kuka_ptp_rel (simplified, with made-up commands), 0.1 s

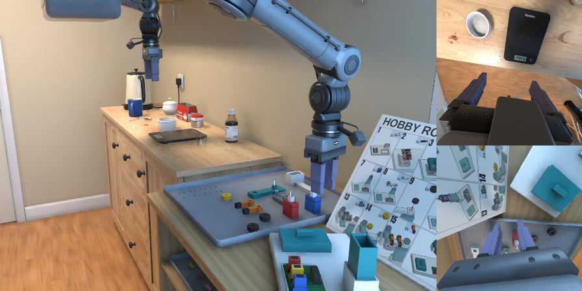R joints 53 59 -79 70 -63 -10 -10, 451 -490 109, 0 0 -100, -96 -28 0, 34. L joints 5 91 -21 118 -75 -6 117, 319 473 283, 0 0 -100, 0 -100 0, 94. Torso joints 742. Base. Camera -132 -1178 441, 40 88 -26, 91 -42 0

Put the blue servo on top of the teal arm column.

R: PTP_REL {A1 -0.01, A2 -2.81, A3 0.66, A4 -1.26, A5 -0.72, A6 -1.43, A7 4.71}
